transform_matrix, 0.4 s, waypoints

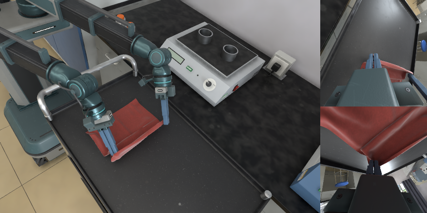R 863 63 909, 63 -4 -78, 51 77 38, 2. L 883 285 910, 57 -27 -77, 35 -77 53, 2. Camera 1148 -79 1580, -39 46 -79, 66 74 11
right matrix: -0.589 0.511 0.626 0.863 0.633 0.773 -0.036 0.063 -0.502 0.375 -0.779 0.909; gripper: 0.002
left matrix: 0.740 0.354 0.572 0.883 0.577 -0.771 -0.269 0.285 0.346 0.529 -0.775 0.910; gripper: 0.002

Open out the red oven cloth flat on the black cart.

right matrix: -0.646 0.618 0.447 0.904 0.699 0.714 0.023 0.061 -0.305 0.328 -0.894 0.881; gripper: 0.000
left matrix: 0.704 0.569 0.426 0.926 0.672 -0.727 -0.141 0.284 0.229 0.386 -0.894 0.882; gripper: 0.003
